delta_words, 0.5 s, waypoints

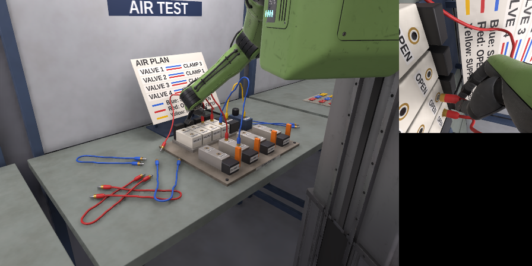R 18 389 1126, 62 57 54, -64 -3 76, 0, tips 19 43 124, 22 59 126, 5 34 92, -11 46 115. Base. Camera 1361, 0 39 92, 100 0 0

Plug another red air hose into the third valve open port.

R left 2 down 10 tipaway 0t502499500i499491497m500499500r500500500 B501500501
